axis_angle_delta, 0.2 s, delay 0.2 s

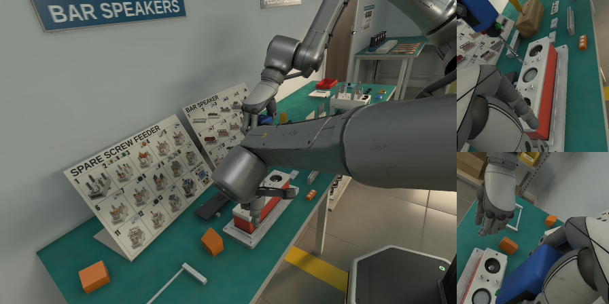R 580 186 259, 0 0 -100, 44 90 0, 36, tips 14 24 134, 26 76 135, 6 77 135, -11 47 60. L 534 366 123, 0 0 -100, -33 95 -1, 7, tips 16 -34 135, 17 -67 135, 7 -47 80, -11 -43 71. Base. Camera 354 772 565, 44 -75 -49, -89 -45 -11

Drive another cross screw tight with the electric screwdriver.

right position: -0.7 3.9 0.0; rotation: 0.49 0.87 -0.01 1.1; gripper: 2.1; thumb: 0.4 4.0 -1.5; index: -0.3 -1.9 -0.6; middle: 0.0 -2.0 -0.8
left position: 0.0 0.0 0.0; thumb: 0.0 0.0 0.0; index: 0.0 0.1 0.1; middle: 0.0 0.0 0.0; ring: 0.0 0.0 0.0
base: 0.0 0.0 0.0
